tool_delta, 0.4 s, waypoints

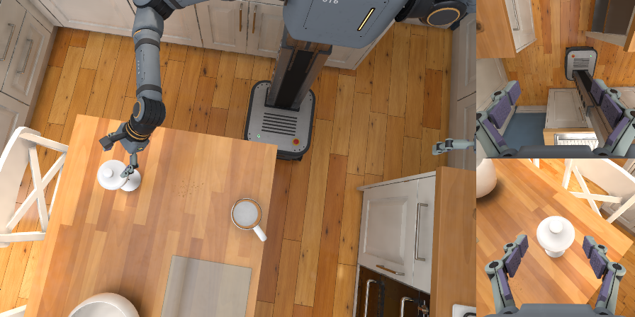R -359 885 150, -60 67 -44, -58 0 81, 86. L 539 722 139, 0 100 0, -99 0 16, 106. Camera 2062, 0 98 18, 100 0 0

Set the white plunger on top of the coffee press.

R498500527500500499478 L500500501500500500500
